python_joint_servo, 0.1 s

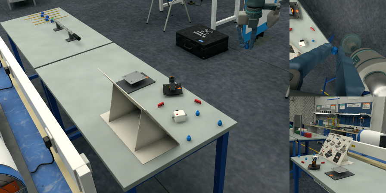R joints 27 8 118 0 54 -120, 408 -189 330, 0 0 -100, -100 -6 0, 18. Torso joints 262. Base. Camera 370 1067 915, 34 -75 -56, -93 -35 -9
arm.servo_j([0.466, 0.132, 2.061, 0.002, 0.945, -2.103])
arm.gripper.move(0.018)
torso.move(0.262)
base.move(0.000, 0.000, 0.000)

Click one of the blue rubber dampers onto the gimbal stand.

arm.servo_j([0.467, 0.133, 2.060, 0.004, 0.945, -2.105])
arm.gripper.move(0.009)
base.move(-0.003, -0.042, 0.112)
